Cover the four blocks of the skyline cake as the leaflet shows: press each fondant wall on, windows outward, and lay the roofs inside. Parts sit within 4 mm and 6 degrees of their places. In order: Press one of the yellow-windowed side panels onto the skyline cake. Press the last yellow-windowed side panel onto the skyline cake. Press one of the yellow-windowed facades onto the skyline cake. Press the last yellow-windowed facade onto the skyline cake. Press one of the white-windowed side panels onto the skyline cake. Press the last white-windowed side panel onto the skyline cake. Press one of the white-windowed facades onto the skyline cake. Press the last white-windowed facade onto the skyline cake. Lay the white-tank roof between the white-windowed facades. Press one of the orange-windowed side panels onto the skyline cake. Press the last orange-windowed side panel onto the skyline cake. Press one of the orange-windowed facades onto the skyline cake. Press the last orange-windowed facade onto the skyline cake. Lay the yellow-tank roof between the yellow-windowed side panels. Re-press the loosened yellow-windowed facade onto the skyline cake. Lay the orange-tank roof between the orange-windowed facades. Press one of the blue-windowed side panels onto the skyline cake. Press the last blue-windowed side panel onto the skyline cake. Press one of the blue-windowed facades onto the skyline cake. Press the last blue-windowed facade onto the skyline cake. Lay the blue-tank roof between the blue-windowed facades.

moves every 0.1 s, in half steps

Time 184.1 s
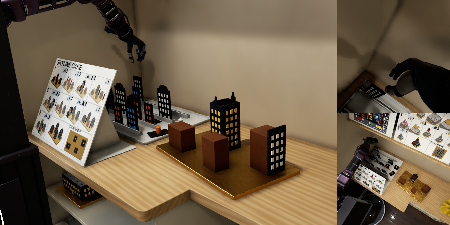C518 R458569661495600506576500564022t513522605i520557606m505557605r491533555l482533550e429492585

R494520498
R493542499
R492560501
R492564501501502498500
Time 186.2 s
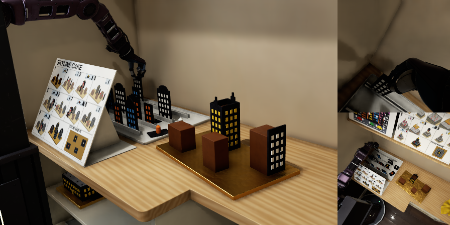C518 R457588661495600506577500564007t513530605i520549606m505550605r491533555l482533550e425506590

Rt500506500i500493500m500495500
Rt500506500i500494500m500494500
Rt500501499i500498499m500494500
Rt500506498i499495498m500499499
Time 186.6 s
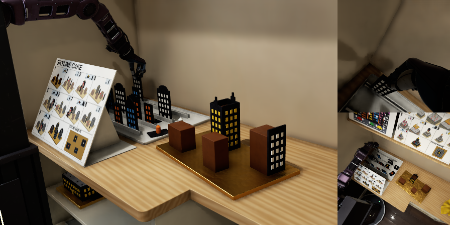C518 R457588661495600506577500564001t513531606i520544606m506545606r491533555l482533550e425505590

Rt501510496i499496498m500499498r500501498l500500498
Rr500500497
Rt501510497l501500498
Rr500500498l501500498
R497496497
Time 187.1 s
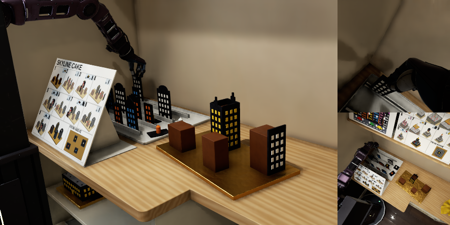C518 R457588661495600506577500564000t513531605i520543606m506545605r491533552l482533548e425506590

R495476496
R494448498r500501498l500501498
R494416498
R494396498500498500500
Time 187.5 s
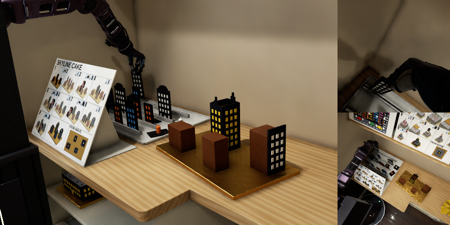C518 R457582661495600506577499564000t512531605i520543606m506546605r492534551l482534546e427499588

R496384499
R496380499i500499500m499497499
R496390499
R497402497
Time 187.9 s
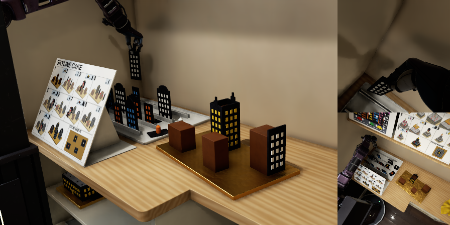C518 R456558661496600507577499564000t512532605i520543606m505547605r492534550l482534545e429486582

R500422494500502500500
R503434490500506500500
R507446482501510498500
R511458472501516498500t503509497
